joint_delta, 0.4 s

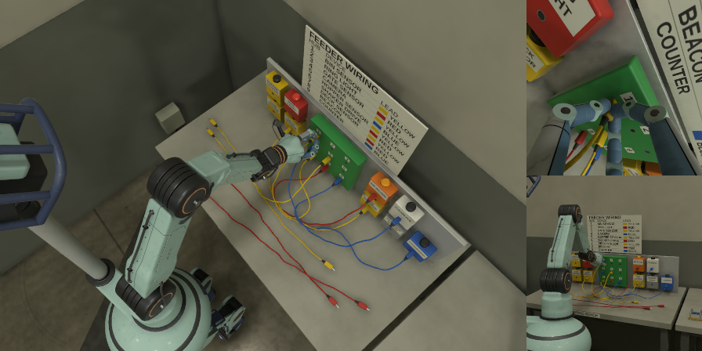R joints 2 24 114 18 -33 49, 651 -63 200, 90 -20 -40, 1 -89 46, 5, tips 0 -14 145, 3 1 140, -12 7 145. Torso joints 280. Base. Camera 96 -373 1343, 28 28 -92, 63 -78 -5

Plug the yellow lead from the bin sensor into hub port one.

R498494512499492502502t498521486i494495496m523476478 B500500500
